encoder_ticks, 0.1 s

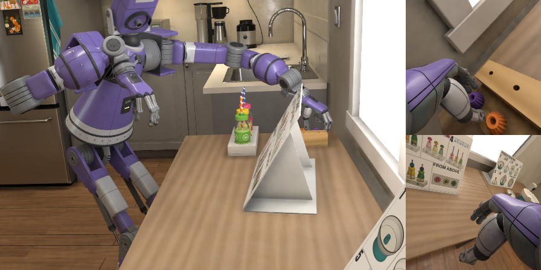R joints 70 79 -21 142 -114 96 -115, 405 -289 227, -1 0 -100, 97 -24 -1, 67, tips 15 6 125, 24 88 126, 7 88 125, -10 40 66. L joints 109 54 -98 70 67 -40 37, 655 385 39, 2 0 -100, -99 -15 -2, 44, tips 15 -18 125, 23 -76 125, 6 -76 125, -10 -40 66. Torso joints 395. Base. Camera 1312 -1229 548, -57 77 -28, 81 58 -6
2850,2945,1807,3659,755,3138,742,67,15,6,125,24,88,126,7,88,125,-10,40,66,3289,2667,932,2840,2812,1596,2473,44,15,-18,125,23,-76,125,6,-76,125,-10,-40,66,395,0,0,2048

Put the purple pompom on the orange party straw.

2850,2946,1807,3659,755,3138,742,67,15,6,125,24,88,126,7,88,125,-10,40,66,3284,2663,933,2832,2812,1603,2472,44,15,-18,125,23,-76,125,6,-76,125,-10,-40,67,395,0,0,2048
